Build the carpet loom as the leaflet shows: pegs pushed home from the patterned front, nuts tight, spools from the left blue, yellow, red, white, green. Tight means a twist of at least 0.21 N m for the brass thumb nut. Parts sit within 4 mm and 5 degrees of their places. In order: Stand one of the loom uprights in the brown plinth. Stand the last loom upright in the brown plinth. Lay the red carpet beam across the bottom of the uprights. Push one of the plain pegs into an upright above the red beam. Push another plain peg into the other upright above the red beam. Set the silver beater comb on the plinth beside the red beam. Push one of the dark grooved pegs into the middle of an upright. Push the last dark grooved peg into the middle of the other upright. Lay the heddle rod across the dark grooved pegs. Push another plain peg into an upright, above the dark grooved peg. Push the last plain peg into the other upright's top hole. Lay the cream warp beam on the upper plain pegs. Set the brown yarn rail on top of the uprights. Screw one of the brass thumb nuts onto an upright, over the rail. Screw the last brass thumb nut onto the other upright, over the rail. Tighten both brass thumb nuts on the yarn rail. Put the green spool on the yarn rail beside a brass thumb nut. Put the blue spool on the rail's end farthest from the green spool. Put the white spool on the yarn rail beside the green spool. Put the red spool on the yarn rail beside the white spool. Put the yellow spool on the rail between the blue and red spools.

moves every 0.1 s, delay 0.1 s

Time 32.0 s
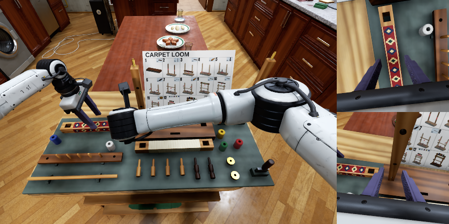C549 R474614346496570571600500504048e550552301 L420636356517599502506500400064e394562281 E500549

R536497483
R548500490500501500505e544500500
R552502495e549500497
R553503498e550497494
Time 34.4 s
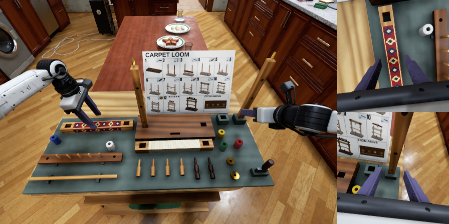C549 R584620357497571571600500504060e630540259 L420636356517599502506501400064e394562281 E500549

R499501513e495497511 L501509500
R498501526500501500500e489496522 L502519500
R498500531 L503522500
R498499528 L503519500
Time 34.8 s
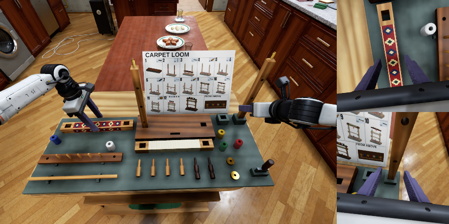C549 R583621364497571571600500503060e628539264 L420642356517599501506500400064e395563281 E500549

R499498522 L504515499
R499499516 L503511500500499500500
R500499508
L500502500
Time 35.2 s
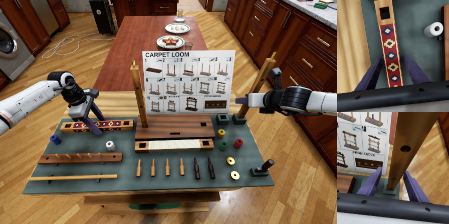C549 R582620373498571571600500503060e623539271 L422648356517599501507500400064e397566282 E500549

hold
R500500500500500500460 L500500500500500500464
R500501500500500500460
R499500500500500500460
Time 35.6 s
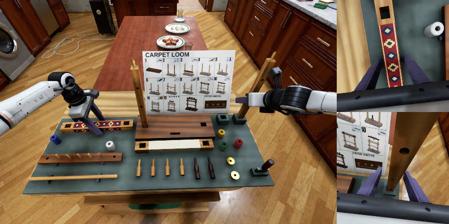C549 R583620373498571571600500503060e623539271 L422648356517599501507500400063e397566282 E500549

hold
R500500500
R500500500500500500469
hold
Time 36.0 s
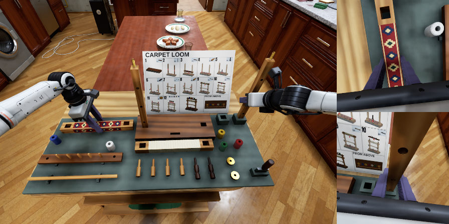C549 R582620373498571571600500503024e623539271 L422648356517599501507500400039e398566282 E500549

hold
hold
hold
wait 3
R500489500 L499487498499500501500
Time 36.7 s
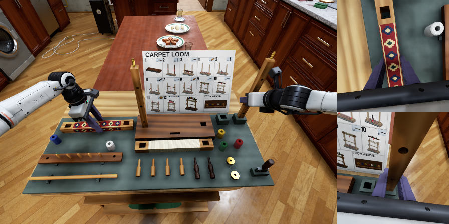C549 R582620373498571571600500503023e623539271 L422648356517599501507500400039e397566282 E500549

R500477500 L499472494498501501500
R498468499 L500459489496501503500
R493467497 L502452483494500505500
R479471494 L506449481493501505500
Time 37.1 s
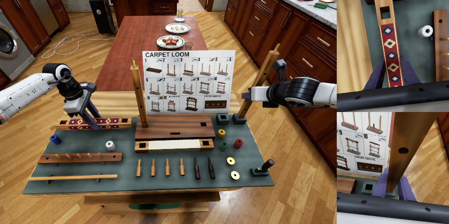C549 R582612373498571571600500503023e624535270 L422637353514599498507497400039e394562282 E500549

R468478491 L509450480493501505500
R457486489e489493515 L513451481494501504500
R452493488e484495521 L518450482495501503500
R449501487500499500500e480499524 L522451484495501503500
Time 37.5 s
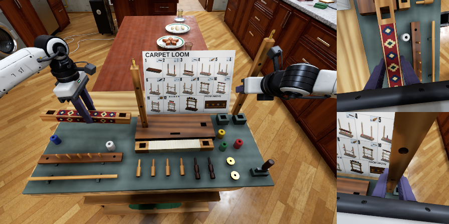C549 R569602369498571571600500503023e622531272 L426616345507599489506489401039e392554283 E500549

R449506486 L525452486496501503500e508470513
R454510487 L528454487496500502500e508462512
R461511489 L530454488497500502500e510459511
R472511492 L533456490498501501500e514458510
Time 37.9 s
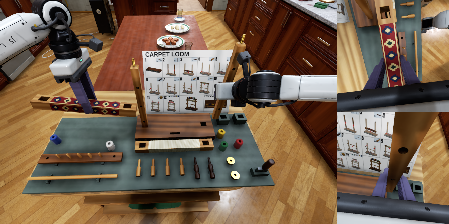C549 R547604363497571571600500504023e612532283 L436595338502599483506483402039e394541287 E500549

R483508496 L534457492e518456509
R492505498 L535459493e519459506
L537460494e524459505
L540462496501500499500e528463505
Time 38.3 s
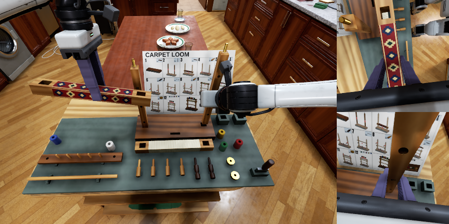C549 R538608361497571571600500504023e606535288 L451576334501598482505482402039e402523291 E500549

L541465500e531475506
L539471502502500498500e530483507
L534477503502501498500e526483503
L525483502502500498500e520483500
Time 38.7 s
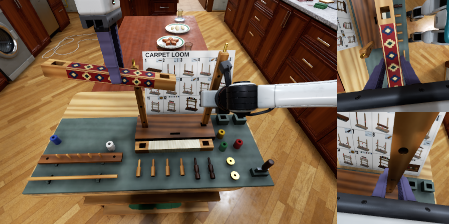C549 R538608361497571571600500504023e606535288 L469561334502599483505483402039e415511294 E500549

L518489501502500499500e513489499
L509495501e507496500
Le502499500
hold
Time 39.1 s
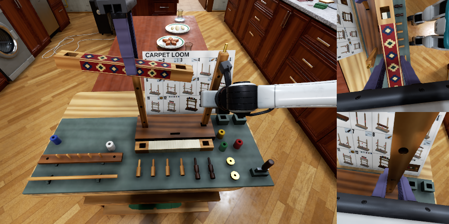C549 R538608361497571571600500504023e606535288 L477556335504599486505485401039e421506294 E500549

hold
R500504500
R500509501
R500510501
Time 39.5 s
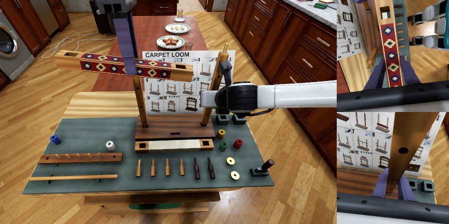C549 R538608361497571571600500504023e606535288 L477556335504599486504485401039e421506294 E500549

R500508500
R499507499
R499507499
R500505499
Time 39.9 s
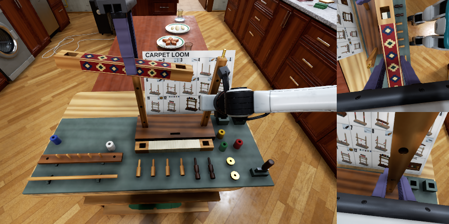C549 R538612361497570571600500504023e605538289 L477556335504599486504485401039e421506294 E500549

hold
hold
R500505499
R499511499
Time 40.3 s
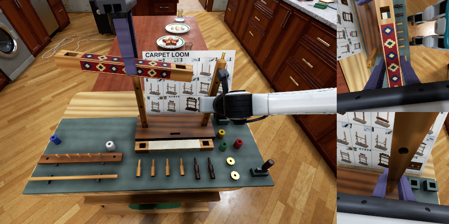C549 R538614361497570571600500504023e605538289 L477556335504599486504485401039e421506294 E500549

R499512499
R500509500500499500525
R500504500
R500501499
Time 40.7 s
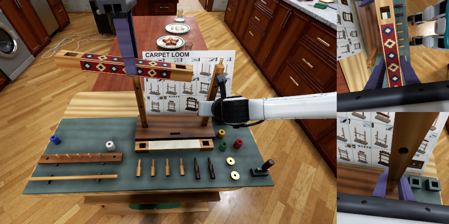C549 R538618361497570571600500505023e604541289 L477556335504599486504485401039e421506294 E500549

hold
hold
hold
L502498501
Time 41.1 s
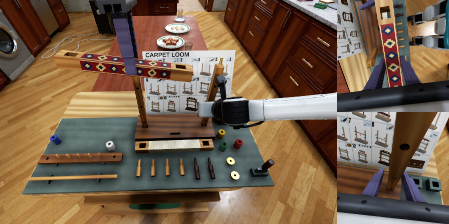C549 R538619361496570571600500505048e605541289 L477556335504599486504485401039e421506294 E500549

L512496505501500499500
R501499498 L524493511502500498500
R501496488 L534489517504500497500
R501492477 L540486522506500496500
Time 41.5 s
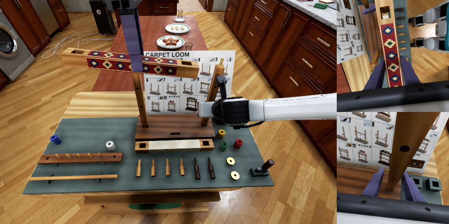C549 R538619361496570571600500505048e605541289 L482555338506599487504487401039e427505295 E500549

R501489469 L542488524507500495500
R501489468499502501500 L542493524507499495500
R500493474496509508500 L536502523506499495500
R500497480494517515500 L527510520505500496500
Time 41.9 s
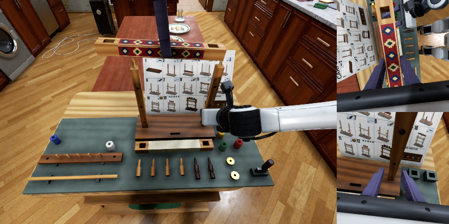C549 R538614349497570571600501504048e609540286 L500550348512599495504495400039e445505296 E500549

R499501482492522519500 L517511516504500497500
R499503482491525521503 L510509510
R499504483491526521500 L504505504
R499505483491527520497e503507497 L501501501501500500500
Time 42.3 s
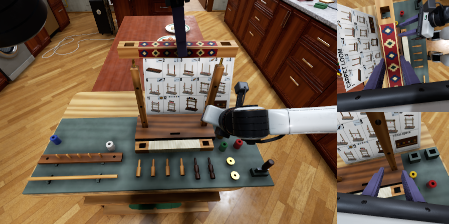C549 R538614340498577563592527471048e612543284 L509555354517599500504499400039e455509296 E500549

R499506483491527519500e500507498
R498507483491528518493e501509498
R499509484491529517500
R499509484491529516500
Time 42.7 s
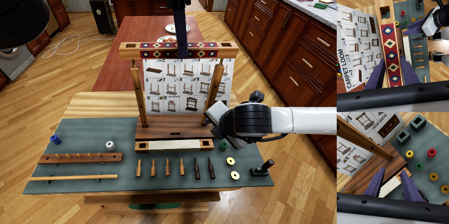C549 R538617333498585553561543433044e612547282 L509555355517599501504500400039e455509296 E500549

R498509485491530515500
R498510485491530514500
R498511484491530513500
R498511484491531512497
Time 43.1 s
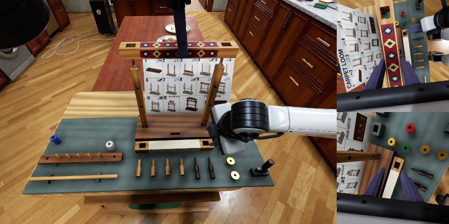C549 R538621326499591541513541410044e611552282 L509555355517599501504500400039e455509296 E500549

R498511485492532511507
R497511485492532510500
R498510485491532509500e497510499
R498510485491533508500e497507500
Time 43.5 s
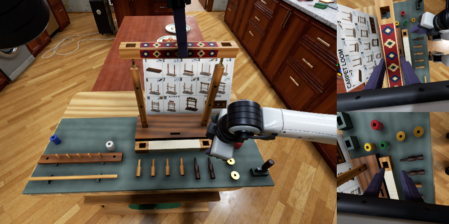C549 R537626319500596528462526411041e610559281 L509555355517599501504500400039e455509296 E500549

R498510484492533507500e496510499
R498510484492533506500
R498510484492533505500
R498510484492533504503
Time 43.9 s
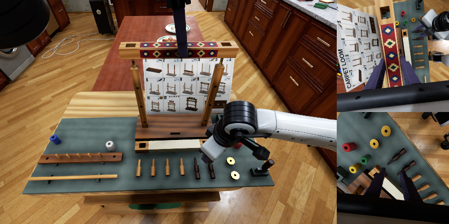C549 R536630312500599515421509439041e608563280 L509555355517599501504500400039e455509296 E500549

R499509485492531502500
R499507487492528501500
R499505490494522501496
R499503493497515500500
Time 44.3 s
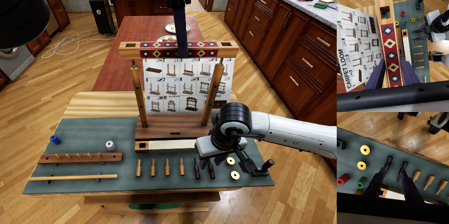C549 R535634305500600503402501482044e606568279 L509555355517599501504500400039e455509296 E500549

R499501496499507500500
R499500499499502500506
R500500500
hold
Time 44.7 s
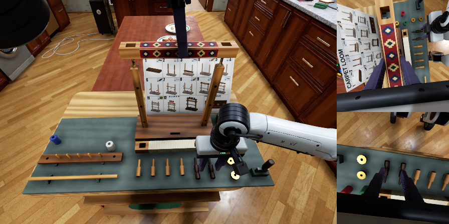C549 R535635303500600499400500496044e606569279 L509555355517599501504500400039e455509296 E500549

hold
hold
hold
L500506499
L499512499
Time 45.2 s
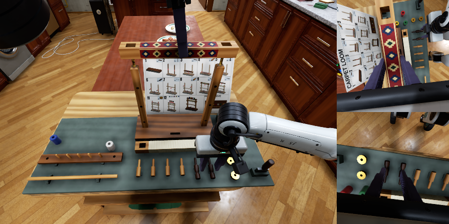C549 R535635303500600499400500496040e606569279 L509555355517599501504500400039e455509296 E500549

L499515500
L500515500
L500514500
L500513500
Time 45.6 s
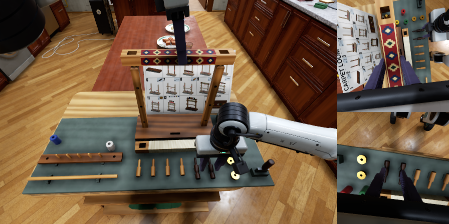C549 R535635303500600499400500496040e606569279 L509561355517599501504500400039e451511298 E500549

L500514499
L501516499
L501525500
L500534500
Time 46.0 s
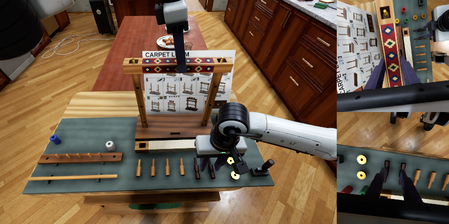C549 R535635303500600499400500496040e606569279 L509568355517599501504500400039e448514299 E500549

L500539500
L500540499e493515504
L500540499
L499539499
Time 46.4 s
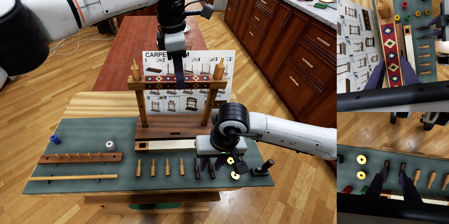C549 R535635303500600499400500496040e606569279 L509585355517599501504500400039e445522301 E500549

L498540500
L498541500
L499541500
L500540501
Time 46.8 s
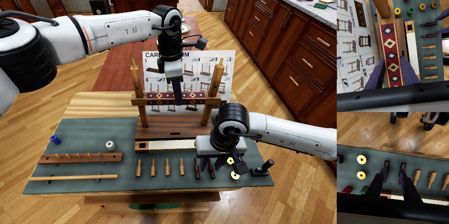C549 R535635303500600499400500496040e606570279 L509604354517599501504500400039e444531302 E500549

L500540501
L501540500
L500539500
L501536500
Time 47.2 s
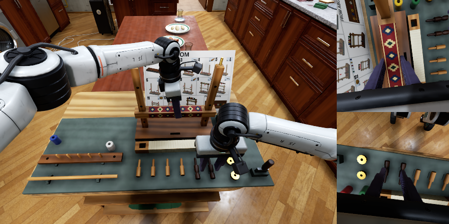C549 R535635303500600499400500496040e606570279 L509623355517599500504500400039e446541302 E500549

L501529500
L500522500
L499515500
L499510499500500500500
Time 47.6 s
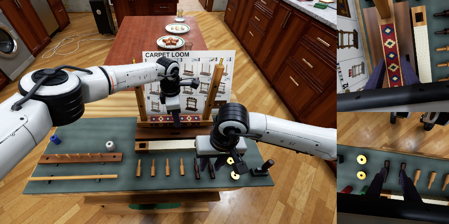C549 R535635303500600499400500496040e606570279 L509636355517599501504500400039e449549301 E500549

L499505500
L500501500
hold
hold
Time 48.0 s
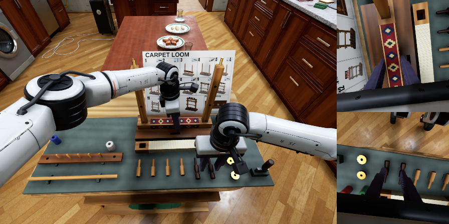C549 R535635303500600499400500496040e606570279 L509639355517599501504500400039e450551300 E500549

L500500505
L500500509
L500500513
L500500515
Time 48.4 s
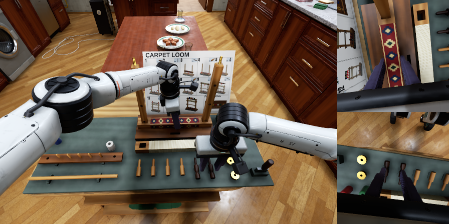C549 R535635304500600499400500496040e606570279 L509639356517599499504498400039e453552300 E500549

L499501509
L499501501
L499501500
hold
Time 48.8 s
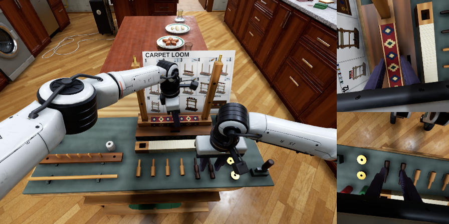C549 R535635303500600499400500496040e606570279 L509639358517599501504500400039e455552299 E500549

L499501500
hold
L499502500500500500517
hold
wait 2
